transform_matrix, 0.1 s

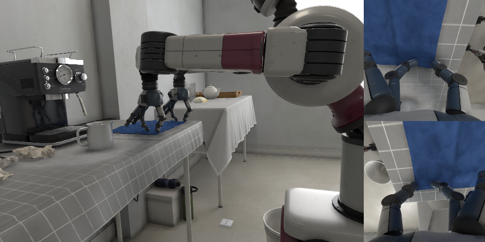R 726 -276 774, 3 1 -100, 100 -2 3, 26, tips 0 -23 145, 23 102 129, 0 21 146, -23 100 131. L 736 -22 775, 3 -1 -100, -100 5 -3, 26, tips 0 23 145, 23 -103 129, 0 -21 147, -23 -103 129. Camera 245 823 948, 39 -91 -16, -92 -39 -5
right matrix: 0.015 1.000 0.025 0.726 1.000 -0.015 0.006 -0.276 0.007 0.025 -1.000 0.774; gripper: 0.026; thumb: 0.000 -0.023 0.145; index: 0.023 0.102 0.129; middle: 0.000 0.021 0.146; ring: -0.023 0.100 0.131
left matrix: -0.050 -0.998 0.029 0.736 -0.999 0.050 -0.006 -0.022 0.004 -0.029 -1.000 0.775; gripper: 0.026; thumb: 0.000 0.023 0.145; index: 0.023 -0.103 0.129; middle: 0.000 -0.021 0.147; ring: -0.023 -0.103 0.129

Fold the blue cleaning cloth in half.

right matrix: 0.015 1.000 0.025 0.726 1.000 -0.015 0.006 -0.276 0.007 0.025 -1.000 0.771; middle: 0.000 0.022 0.146; ring: -0.023 0.104 0.128
left matrix: -0.050 -0.998 0.029 0.736 -0.999 0.050 -0.006 -0.022 0.004 -0.029 -1.000 0.772; middle: 0.000 -0.022 0.147
